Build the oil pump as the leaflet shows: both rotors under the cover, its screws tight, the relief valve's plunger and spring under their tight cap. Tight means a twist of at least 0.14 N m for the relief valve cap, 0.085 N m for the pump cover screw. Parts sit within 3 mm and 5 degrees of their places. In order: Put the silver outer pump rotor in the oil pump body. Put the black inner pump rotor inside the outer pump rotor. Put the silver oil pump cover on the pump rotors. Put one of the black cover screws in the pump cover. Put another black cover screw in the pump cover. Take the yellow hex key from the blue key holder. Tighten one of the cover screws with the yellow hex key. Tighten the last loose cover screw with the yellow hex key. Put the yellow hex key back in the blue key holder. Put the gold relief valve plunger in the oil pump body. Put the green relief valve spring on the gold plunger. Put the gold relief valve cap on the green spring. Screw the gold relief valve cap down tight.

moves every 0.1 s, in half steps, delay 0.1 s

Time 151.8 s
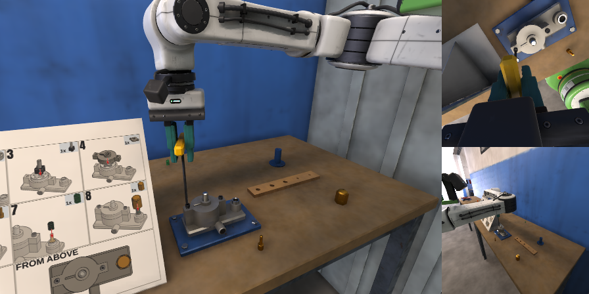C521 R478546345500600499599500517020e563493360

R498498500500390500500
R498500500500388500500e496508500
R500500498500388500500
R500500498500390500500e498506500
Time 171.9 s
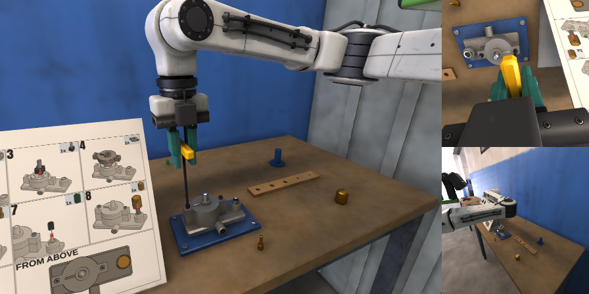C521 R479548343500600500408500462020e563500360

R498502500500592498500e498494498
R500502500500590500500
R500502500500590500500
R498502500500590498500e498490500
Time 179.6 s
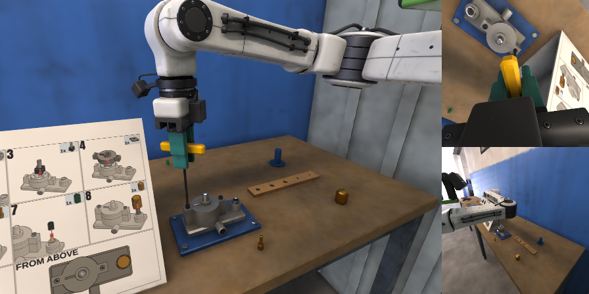C521 R479548344500600500474500403020e562502360

R500502500500540500500
R500502500500562500500e502496502
R500502500500580500500
R500502500500590500500
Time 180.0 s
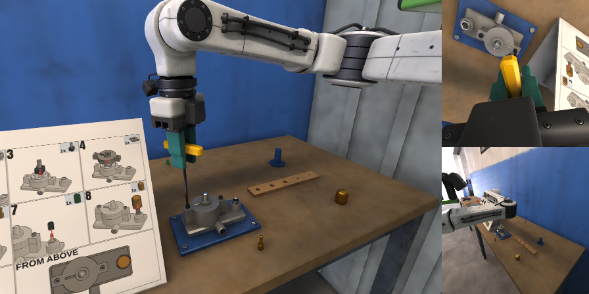C521 R479548344500600499444500417020e562502360

R498502500502592500500e498496500
R498502500502592500500
R498502500500590500500e498494500
R498502500500590500500
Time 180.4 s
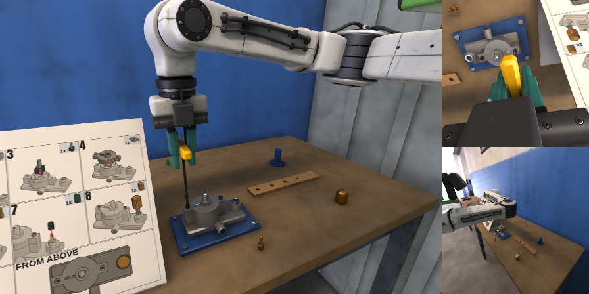C521 R479548344500600499405500470020e562501360

R498502500502590500500
R498502500502590500500
R498502500500590500500
R498502502500592500500
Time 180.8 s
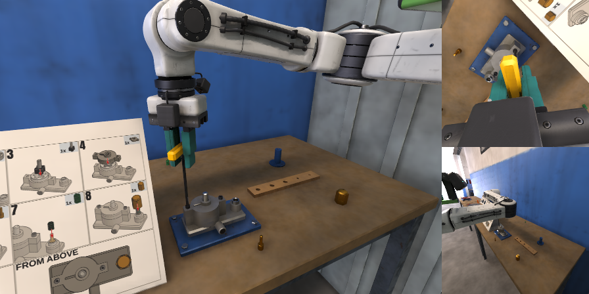C521 R478548344500600500406500535020e562501360

R498502502500592500500
R498500502500590500500
R500500500502590500500
R500500500502590500500
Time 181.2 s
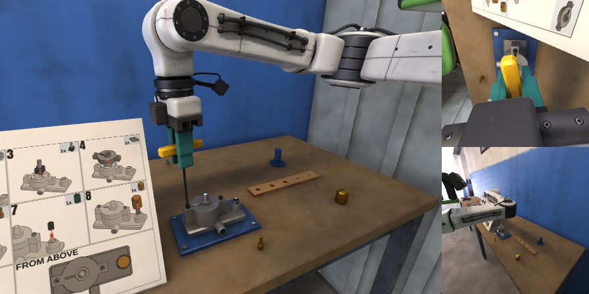C521 R478548344501600499449501586020e561502360

R500500502500590500500
R500500502500590500500
R500500502500590500500
R500500502500590500500
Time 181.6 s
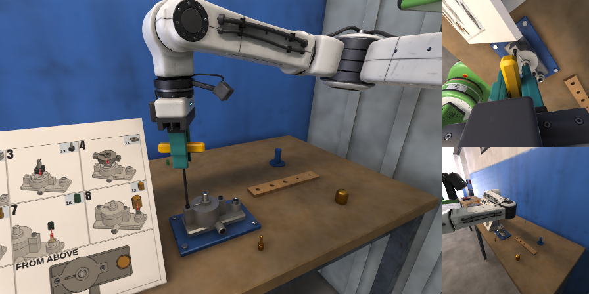C521 R478548344501600500513500599020e561503360

R500500502500588500500
R500500500502572500500
R500500500502552502500
R500500500500528502500
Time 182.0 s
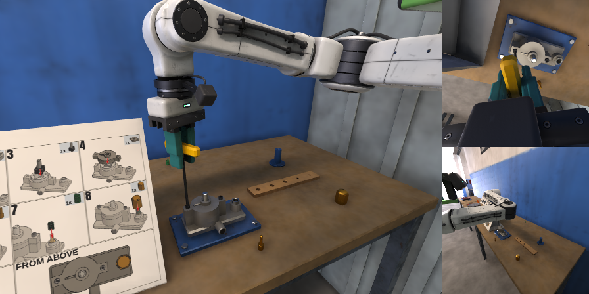C521 R478548344501600500565500576020e561504360

hold
hold
R500500500500514500500
R500500500500530500500
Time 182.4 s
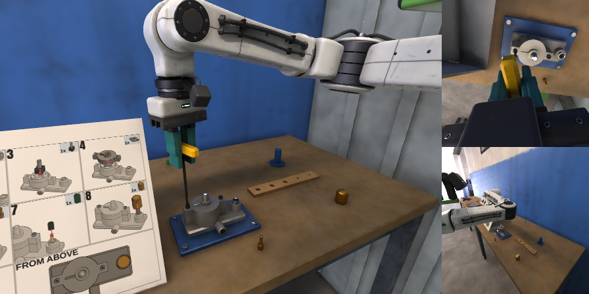C521 R478548345501600499571500570020e561504360

R500500500500538500500
R500500500500536500500
R500500500500522500500
Re514426501
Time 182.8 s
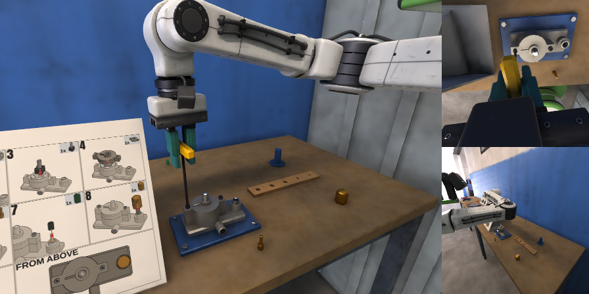C521 R478548345501600499587500550020e561505360

Re514426501
R500500500500500502500
hold
R500500500500502502500
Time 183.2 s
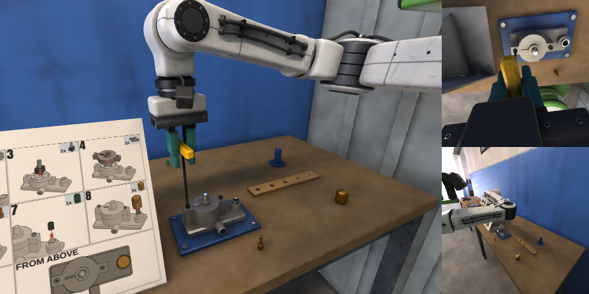C521 R478548345500600499587500549020e561505360

R500500500500514500500
R500500500500530500500e504466502
R500500500502536500500
R502500500502534500500
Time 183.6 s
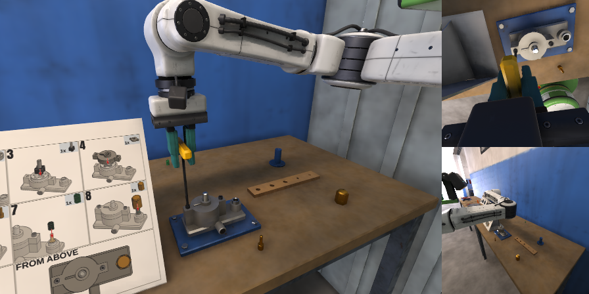C521 R478548345500600499593500536020e562502360

R500500500500522500500
hold
R500500500500502500500
hold
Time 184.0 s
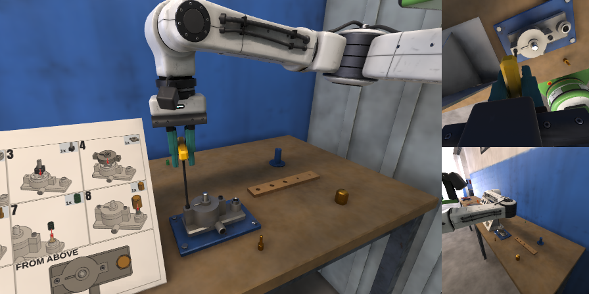C521 R479548345500600499597500523020e562501360

R500500500500502500500
R500500500500514500500
R500500500500530500500e500494500
R502500500500536500500
R502500500500536500500
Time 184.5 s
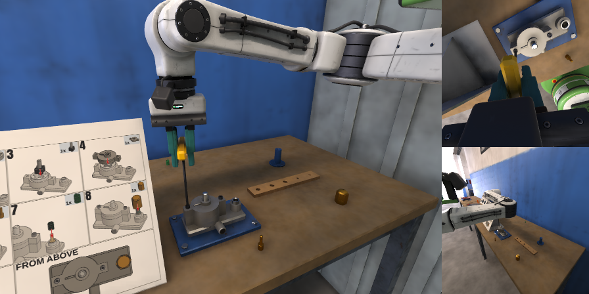C521 R479548345500600499599500512020e562500360

R500500500500522500500
R500500500
R500500500500502500500
hold
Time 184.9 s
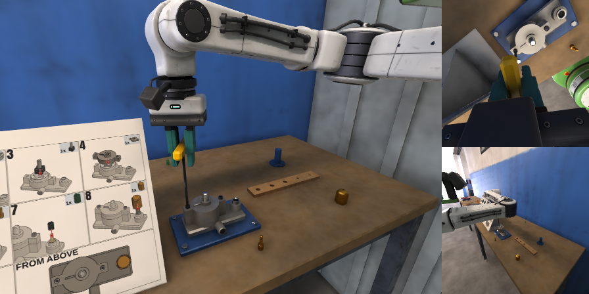C521 R479548345500600499600500496020e563500360

hold
R500500500500516500500
R500500500500532500500
R500500500500538500500
R500500500500536500500
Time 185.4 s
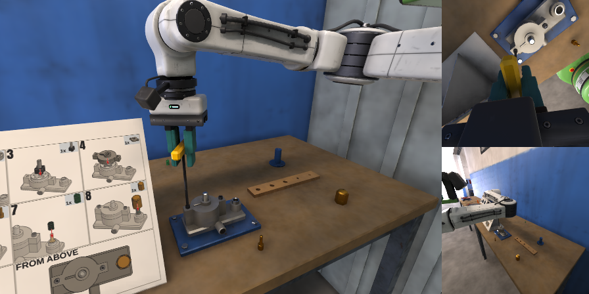C521 R479548345500600499599500485020e563500360

R500500500500524500500
hold
hold
R500500500500506500500
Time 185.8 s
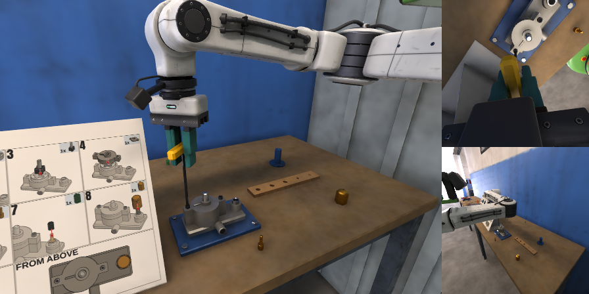C521 R479548345500600500595500469020e563501360

R500500500500510500500
R500500500500510500500
R500500500500510500500
hold
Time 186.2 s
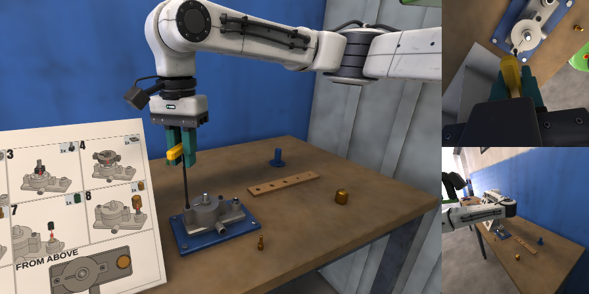C521 R479548345500600500593500464020e562501360

hold
R500498502500494500500
R500496502500488500500
R500488500500490500500
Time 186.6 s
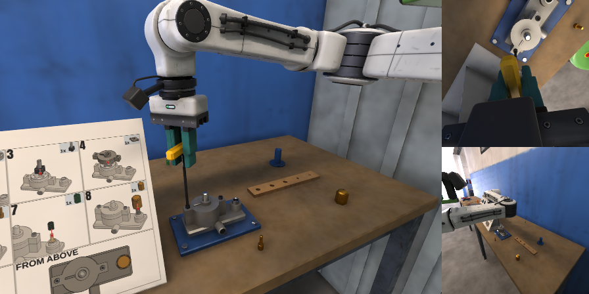C521 R479548345500600500593499464020e562501360

R502478500e504478500
R502470502500496500500
R505466507500490500500
R516462518500478500500
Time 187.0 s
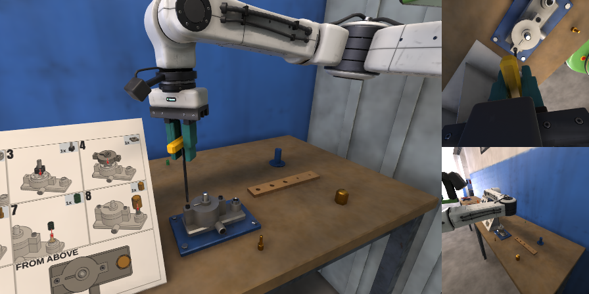C521 R479545345500600500595500469020e563497360

R527460531500468500500e530462503
R534472542500462500500e542454504
R537480546500462500500
R539488550498462500500
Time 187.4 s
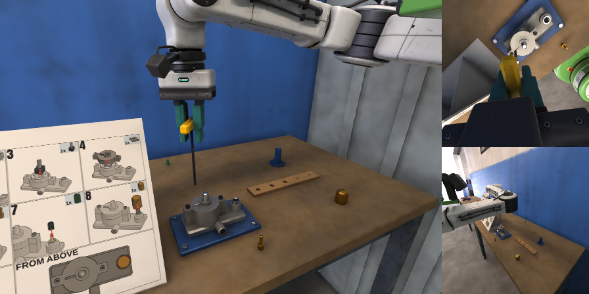C521 R484537351500600500599500490020e568491361

R539496550500462500500
R539496552500462500500
R539496550500460500500e538502504
R539496552500460500500
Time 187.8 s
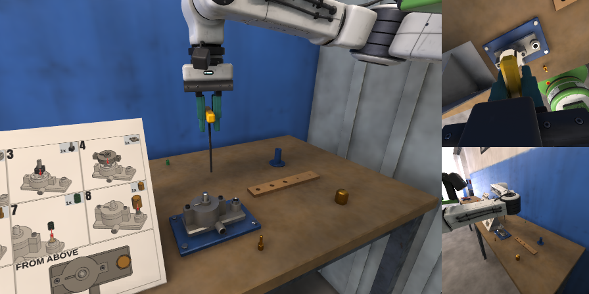C521 R492536362500600499598500518020e577491362

R539496552502462500500e538486500
R539498552500462500500e536474498
R541496551500462500500
R541498551500462500500
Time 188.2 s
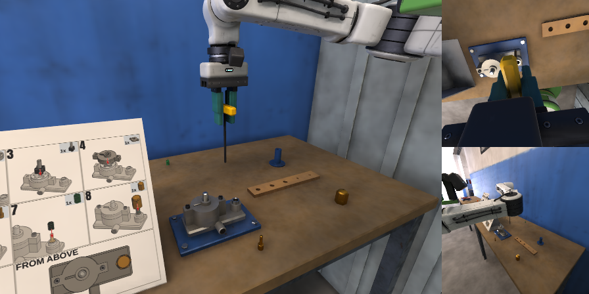C521 R500535373500600499589500546020e585489362

R541500549500462500500
R541498551500462498500e526502499
R541498551502462500500
R539500550502460500500
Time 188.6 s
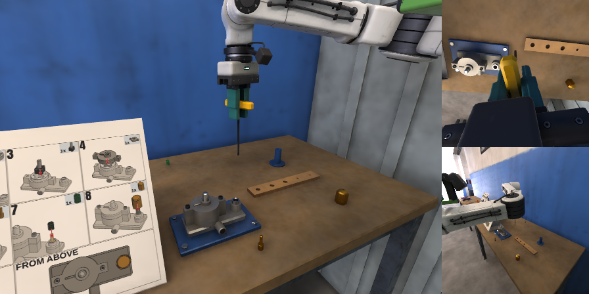C521 R509535384500600499573500569020e591490362

R541500551500460500500
R541500551500462500500
R541500549500462500500e520502498
R541500549500462500500
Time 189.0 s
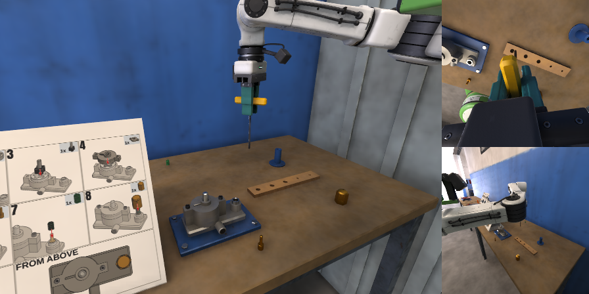C521 R518535395500600499550500587020e596492362

R543500551500462500500
R543502549502460500500
R543500549502460500500
R541502549500462500500e508498499
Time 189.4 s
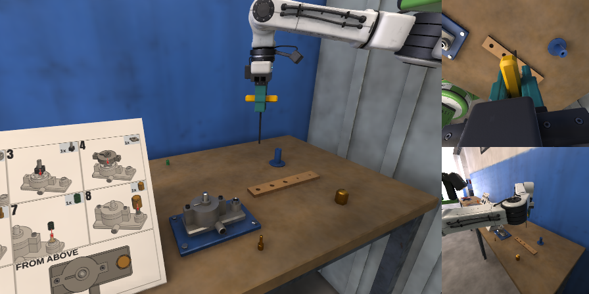C521 R527535405500600499523501597020e600493362

R541504549500462500500
R541506547502462500500
R541508547500462500500
R543510547500460498500
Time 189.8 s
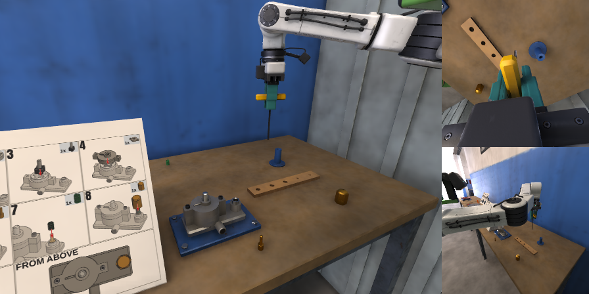C521 R536536415500600499495500600020e601493362

R541512547502460500500
R542522545502464500500
R538530542500470500500
R527540531500480500500e498514500
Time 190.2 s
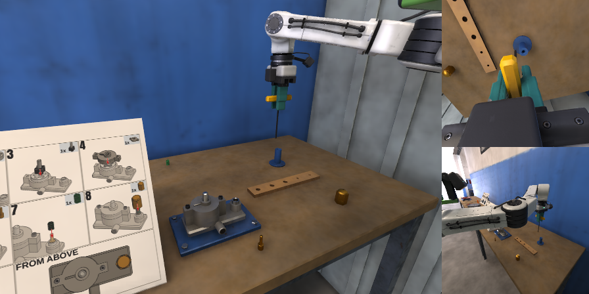C521 R545539425500600500467500594020e601495362

R516546518
R509538507
R504526502
R500512500
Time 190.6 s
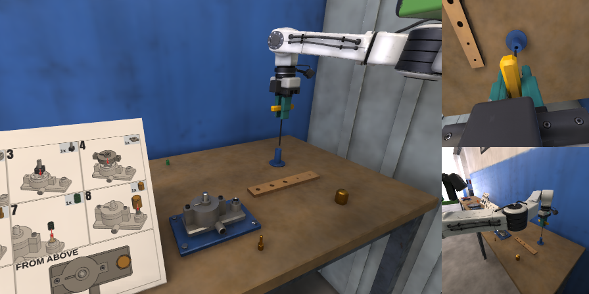C521 R549548430500600499459501591020e601499362

hold
hold
R500500500
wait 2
R500502500
R498502502
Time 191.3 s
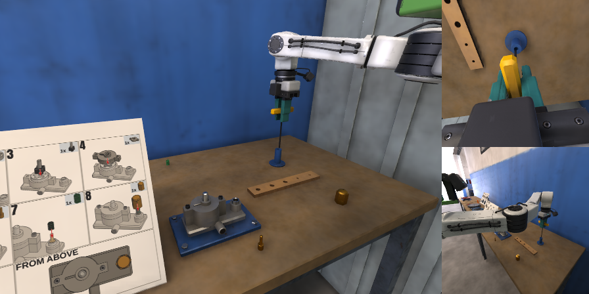C521 R549550430500600500459500591020e601500362

R498502502
R500504500
R500506500
R500506500
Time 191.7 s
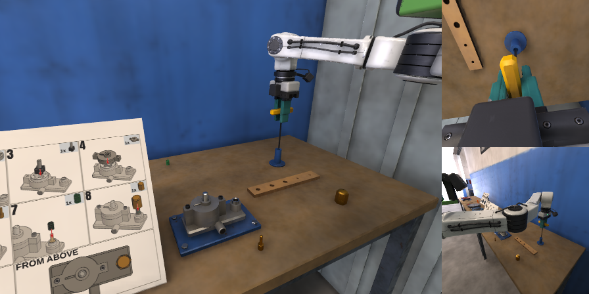C521 R549551430500600500459500591020e601501362

R500506500
hold
hold
hold
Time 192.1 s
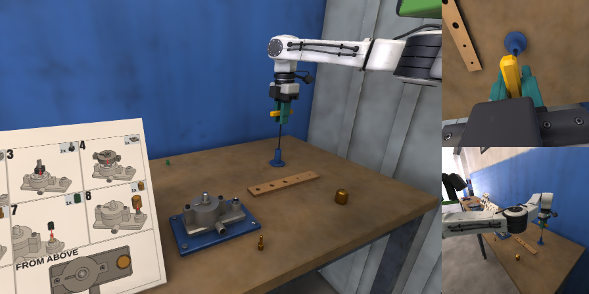C521 R549552430500600500459500591020e601502362

R500500500
R498502500
R498506500
R498508500
R500510500
R500510500
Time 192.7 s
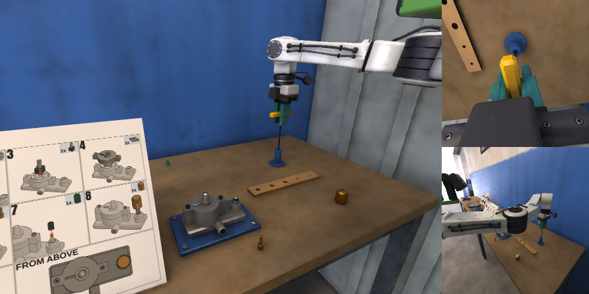C521 R549553430500600500459500591020e601502362

R500510500
R500512500
R500520500
R500524500
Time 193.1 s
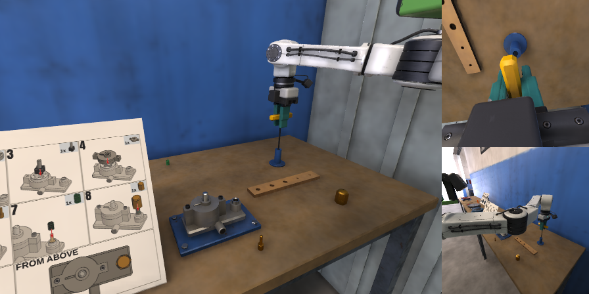C521 R549556430500600500459500591020e601504362

R500526500e500508500
R500526500
R500522500
R500520500
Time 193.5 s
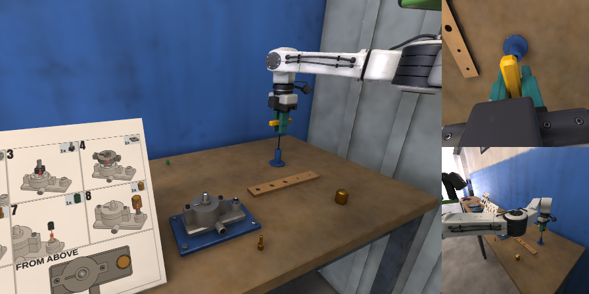C521 R549561431500600500459500591020e601506362

R502510500
R502506498
R500502498
R500500500
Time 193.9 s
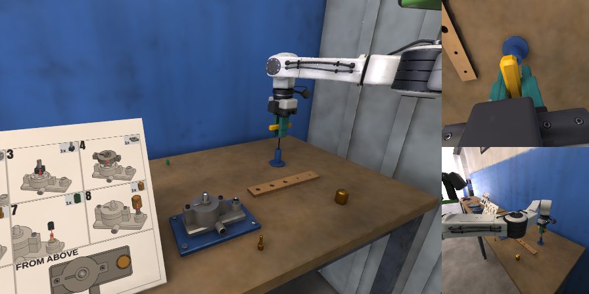C521 R549564430500600500459500591020e601508362

hold
hold
R500500500500500500516
hold
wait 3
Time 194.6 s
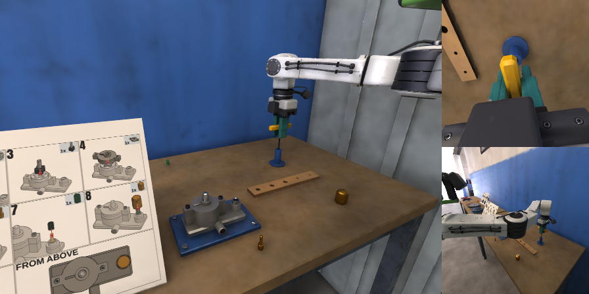C521 R549564430500600500459500591020e601508362

hold
hold
hold
R500498500
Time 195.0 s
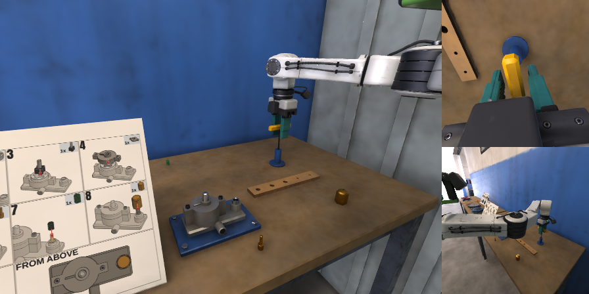C521 R549564430500600500459500591036e601508362

R500488500
R498476500
R500462500
R500454500
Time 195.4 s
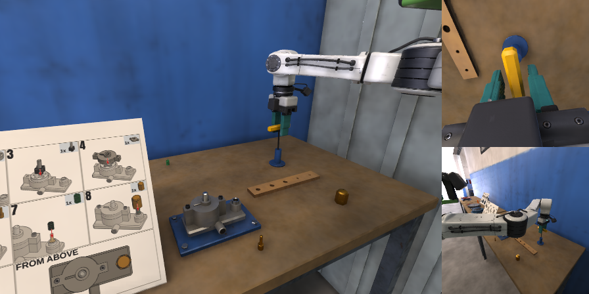C521 R549561431500600500459500591036e601507362

R500456500
R500466500
R500478500e500482502
R500486498
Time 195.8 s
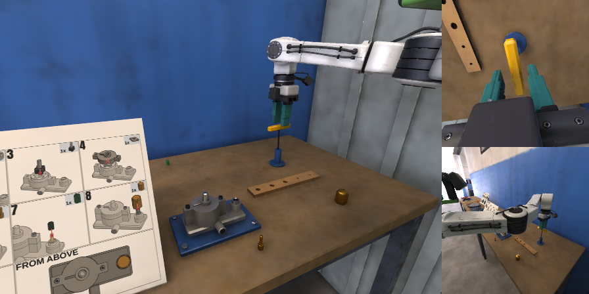C521 R549553431500600500459500591036e600503362

R500492498
R500496500
hold
hold
R494494481e512492499
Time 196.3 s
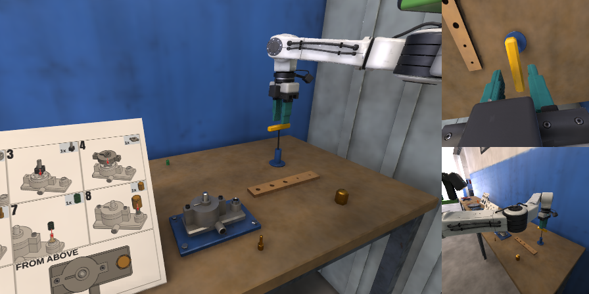C521 R549551430500600500459500591036e601501362

R488490463
R482488440
R478494423
R475494413e541504490
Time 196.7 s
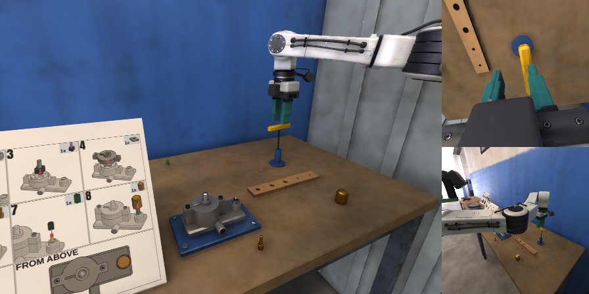C521 R546550423500600500459500591036e606500361

R475498411
R475500413
R475500413
R475502411e515502495
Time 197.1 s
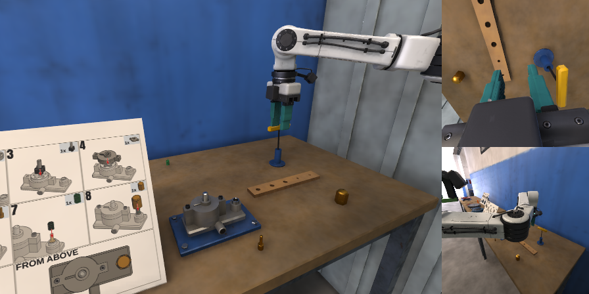C521 R541549405500600500459500591036e613502359

R475502411498500500490
R475506413
R475508413
R473510413e496504502
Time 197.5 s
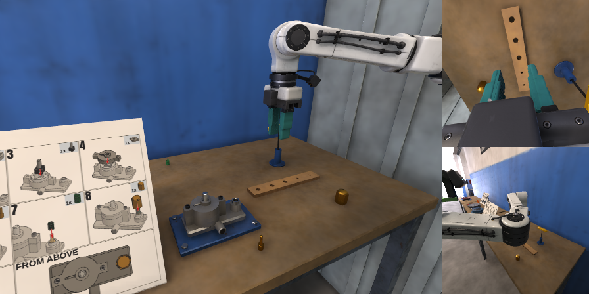C521 R536550386500600500459500591036e616503358

R471510412
R471512412
R471512414
R471516414
